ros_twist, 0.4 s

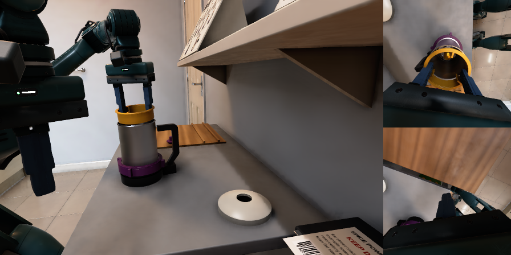R 329 -289 167, 0 0 -100, -82 -57 1, 0. L 411 42 194, 3 8 -100, -92 39 1, 66. Base. Camera 470 -549 286, 14 96 -25, 99 -16 -4

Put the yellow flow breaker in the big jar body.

right_twist: {linear: {x: 0.000, y: 0.000, z: 0.000}, angular: {x: 0.00, y: 0.00, z: 0.00}}
right_gripper: {position: 0.000}
left_twist: {linear: {x: -0.002, y: -0.005, z: -0.010}, angular: {x: 0.00, y: 0.00, z: 0.00}}
left_gripper: {position: 0.069}
cmd_vel: {linear: {x: 0.000, y: 0.000}, angular: {z: 0.000}}
